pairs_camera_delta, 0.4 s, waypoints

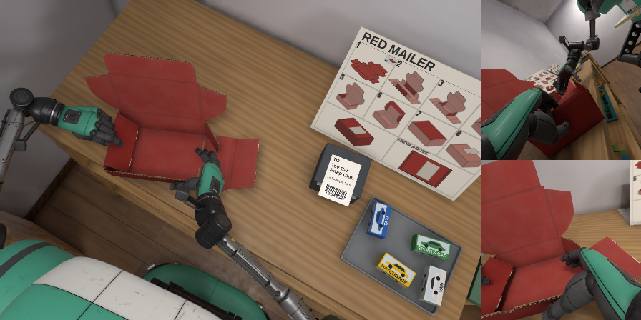R -135 23 954, -65 -17 74, 54 -78 30, 96, tips 15 -10 124, 21 103 125, 4 103 125, -12 104 121, -28 103 103. L -330 -43 975, 53 41 74, -81 0 58, 8, tips 17 -36 123, 15 -73 125, 6 -46 67, -10 -42 59, -22 -41 53. Base. Camera 960, 2 -34 -94

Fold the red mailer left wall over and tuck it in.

R: position x=+3 y=+0 z=-3 rotation rx=-0.1 ry=+0.0 rz=+0.0 thumb thumb_x=+0 thumb_y=+0 thumb_z=+0 index index_x=+0 index_y=+2 index_z=-1 middle middle_x=+0 middle_y=+1 middle_z=+0 ring ring_x=+0 ring_y=+1 ring_z=+0 little little_x=+0 little_y=+0 little_z=+0 | L: position x=+1 y=+3 z=+6 rotation rx=-0.5 ry=-0.2 rz=+0.1 grip=-8 thumb thumb_x=-1 thumb_y=-3 thumb_z=-1 index index_x=+0 index_y=+5 index_z=-1 middle middle_x=+0 middle_y=+2 middle_z=-1 ring ring_x=+0 ring_y=+0 ring_z=+0 little little_x=+0 little_y=+1 little_z=+1 | base forward=+0 left=+0 turn_left=+0.0
